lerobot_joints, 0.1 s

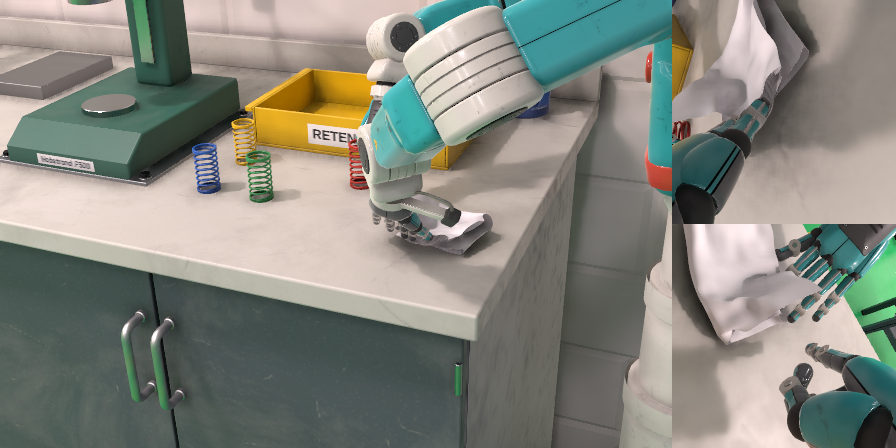R joints 67 16 -80 63 85 -64 -51, 375 -15 891, 1 -23 -97, -4 97 -23, 0, tips 21 55 58, 17 91 68, 3 27 42, -7 24 39, -14 25 36. L joints 76 51 -113 99 77 -29 -38, 318 138 856, 18 22 -96, -11 97 20, 19, tips 37 -69 49, 17 -94 65, 6 -101 67, -11 -97 63, -26 -82 55. Torso joints 429. Camera 6 912 1324, 39 -80 -45, -91 -42 -4
{"right_j1.pos": 67.0, "right_j2.pos": 16.1, "right_j3.pos": -80.4, "right_j4.pos": 62.7, "right_j5.pos": 85.0, "right_j6.pos": -64.0, "right_j7.pos": -51.5, "right_grip.pos": 0, "right_thumb_x.pos": 20.6, "right_thumb_y.pos": 54.7, "right_thumb_z.pos": 57.7, "right_index_x.pos": 16.8, "right_index_y.pos": 91.4, "right_index_z.pos": 68.0, "right_middle_x.pos": 3.3, "right_middle_y.pos": 26.6, "right_middle_z.pos": 42.1, "right_ring_x.pos": -6.8, "right_ring_y.pos": 24.5, "right_ring_z.pos": 38.7, "right_little_x.pos": -14.3, "right_little_y.pos": 24.8, "right_little_z.pos": 36.0, "left_j1.pos": 75.9, "left_j2.pos": 51.4, "left_j3.pos": -113.0, "left_j4.pos": 99.2, "left_j5.pos": 77.1, "left_j6.pos": -29.3, "left_j7.pos": -37.8, "left_grip.pos": 29, "left_thumb_x.pos": 36.9, "left_thumb_y.pos": -68.6, "left_thumb_z.pos": 48.9, "left_index_x.pos": 17.0, "left_index_y.pos": -93.6, "left_index_z.pos": 64.8, "left_middle_x.pos": 6.0, "left_middle_y.pos": -100.8, "left_middle_z.pos": 67.3, "left_ring_x.pos": -11.4, "left_ring_y.pos": -96.7, "left_ring_z.pos": 63.3, "left_little_x.pos": -26.4, "left_little_y.pos": -81.9, "left_little_z.pos": 55.4, "t1.pos": 429.1}

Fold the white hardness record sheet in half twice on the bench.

{"right_j1.pos": 68.1, "right_j2.pos": 15.9, "right_j3.pos": -80.0, "right_j4.pos": 62.3, "right_j5.pos": 85.7, "right_j6.pos": -65.9, "right_j7.pos": -53.1, "right_grip.pos": 0, "right_thumb_x.pos": 20.4, "right_thumb_y.pos": 54.4, "right_thumb_z.pos": 57.1, "right_index_x.pos": 16.8, "right_index_y.pos": 91.6, "right_index_z.pos": 66.8, "right_middle_x.pos": 3.3, "right_middle_y.pos": 26.8, "right_middle_z.pos": 41.7, "right_ring_x.pos": -6.1, "right_ring_y.pos": 24.2, "right_ring_z.pos": 39.2, "right_little_x.pos": -13.6, "right_little_y.pos": 24.0, "right_little_z.pos": 36.4, "left_j1.pos": 75.9, "left_j2.pos": 51.1, "left_j3.pos": -113.2, "left_j4.pos": 99.0, "left_j5.pos": 75.6, "left_j6.pos": -29.8, "left_j7.pos": -36.6, "left_grip.pos": 26, "left_thumb_x.pos": 36.7, "left_thumb_y.pos": -68.6, "left_thumb_z.pos": 49.1, "left_index_x.pos": 17.4, "left_index_y.pos": -94.3, "left_index_z.pos": 64.2, "left_middle_x.pos": 5.0, "left_middle_y.pos": -95.8, "left_middle_z.pos": 73.3, "left_ring_x.pos": -11.4, "left_ring_y.pos": -96.6, "left_ring_z.pos": 63.7, "left_little_x.pos": -26.7, "left_little_y.pos": -81.7, "left_little_z.pos": 56.0, "t1.pos": 429.1}
